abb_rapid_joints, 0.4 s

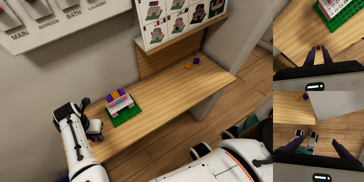R joints 118 52 -79 125 -56 106 -100, 299 -197 282, 0 0 -100, 0 -100 0, 128. L joints 91 90 -103 79 92 -79 -35, 353 629 30, 0 0 -100, -40 -92 0, 30. Torso joints 286. Base. Camera 81 463 652, 56 -13 -82, -39 -91 -13
T_ROB_R: MoveAbsJ [117.8,52.3,-79.1,125.3,-56.2,105.7,-100.5], vmax, fine, tool0;
T_ROB_R: g_MoveTo 128.0;
T_ROB_L: MoveAbsJ [91.2,90.3,-102.5,79.2,92.1,-78.9,-35.1], vmax, fine, tool0;
T_ROB_L: g_MoveTo 29.6;
Set_torso [285.5];
Set_base [0.0,0.0,0.0];

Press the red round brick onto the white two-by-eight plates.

T_ROB_L: MoveAbsJ [90.2,90.0,-103.2,78.8,92.5,-77.1,-35.3], vmax, fine, tool0;
Set_base [0.0,0.1,0.0];
